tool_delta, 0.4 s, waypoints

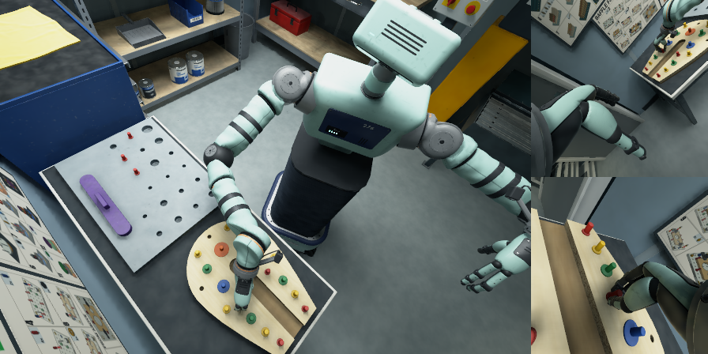R 34 751 73, -1 100 -4, -21 -4 -98, 2, tips 13 31 104, 18 49 105, 4 41 104. L 512 471 113, 0 100 0, 71 0 70, 81, tips 13 10 103, 18 -89 104, 3 -90 105. Base. Camera 794, 11 84 54, 99 -13 0

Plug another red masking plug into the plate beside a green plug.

R500500498500500500498t502508498i499494498m500500500 L500499500500500500500 B500500500
